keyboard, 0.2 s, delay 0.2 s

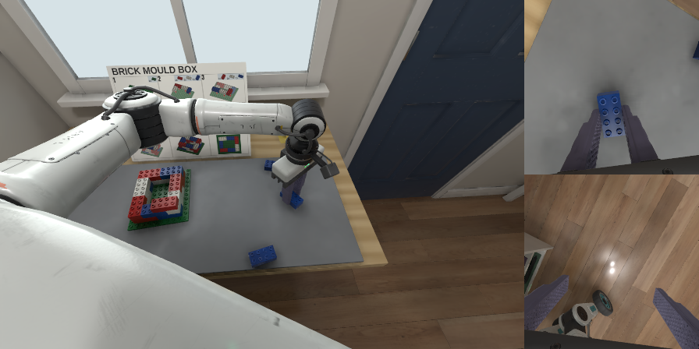R 539 409 -77, 0 100 0, 39 0 -92, 128. L 84 489 318, 0 100 0, -75 0 -67, 30. Base. Head 22 51. Camera 530, 0 78 63, 100 0 0

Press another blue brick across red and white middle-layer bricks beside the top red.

L> a35 r30 w1 e4 x30
